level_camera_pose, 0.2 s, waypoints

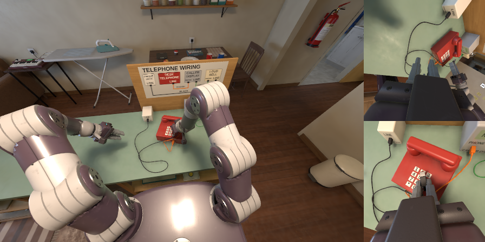R -42 649 487, -30 80 52, 89 3 46, 14. L -351 587 387, 46 82 35, 64 -57 51, 22. Base. Camera 775, 0 76 64, 100 0 0
R489662372470580552589503546014 L412647347546582535564443551022 B500500500

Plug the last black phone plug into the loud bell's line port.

R502663377484589543593500536000 L412647347545582535564443551022
